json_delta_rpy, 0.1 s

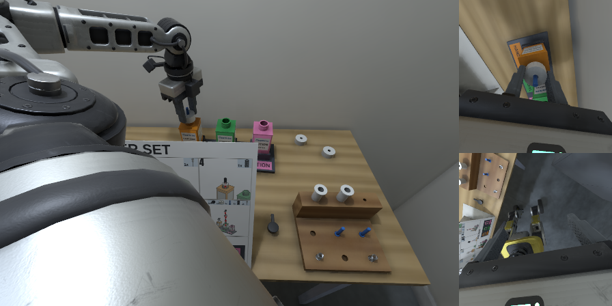R 276 -170 404, 0 0 -100, 0 -100 0, 110. L 295 516 155, 0 0 -100, 94 33 0, 37. Base. Head 52 49. Camera 88 61 535, 41 52 -75, 78 -62 0

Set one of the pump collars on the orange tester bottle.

{"left": {"rotation": {"roll": 0.0, "pitch": 0.0, "yaw": -11.5}, "grip": 0.25}}
